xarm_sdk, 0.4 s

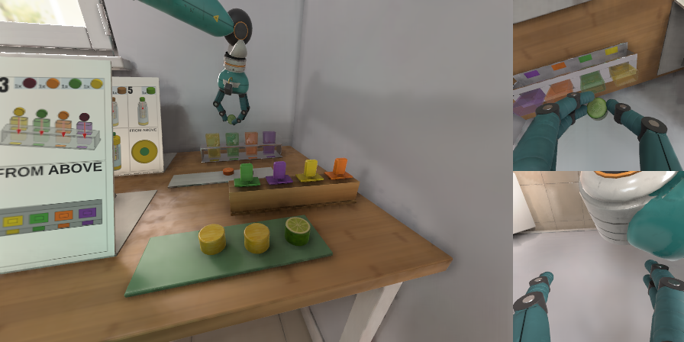R 132 -310 430, 20 -9 -97, 44 90 1, 126, tips 0 -75 146, 12 74 147, -12 74 147. L 460 592 144, 7 37 -93, -71 67 21, 20, tips 0 19 145, 12 -14 146, -12 -22 147. Base. Head 52 24. Camera 157 72 215, 57 72 -41, 78 -62 0
right.set_servo_cartesian([132.0, -309.7, 430.5, 179.6, 13.0, 153.7])
right.set_gripper_position(850)
right.move_thumb(0.0, -74.9, 145.6)
right.move_index(11.5, 73.7, 146.7)
right.move_middle(-11.5, 73.7, 146.7)
left.set_servo_cartesian([459.6, 591.8, 143.6, 167.3, 18.2, -137.2])
left.set_gripper_position(137)
left.move_thumb(0.0, 19.3, 145.2)
left.move_index(11.5, -14.0, 145.5)
left.move_middle(-11.5, -22.2, 146.7)
base.move(0.0, 0.0, 0.0)
head.move(51.6, 24.0)

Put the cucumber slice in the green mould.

right.set_servo_cartesian([131.8, -309.7, 430.5, 179.5, 13.0, 153.7])
right.move_index(11.5, 73.6, 146.8)
right.move_middle(-11.5, 73.6, 146.8)
left.set_servo_cartesian([461.3, 592.2, 129.9, 167.2, 19.2, -137.1])
left.set_gripper_position(39)
left.move_thumb(0.0, 15.9, 144.2)
left.move_index(11.5, -14.7, 145.3)
left.move_middle(-11.5, -15.4, 144.6)
base.move(0.1, 0.0, 0.0)
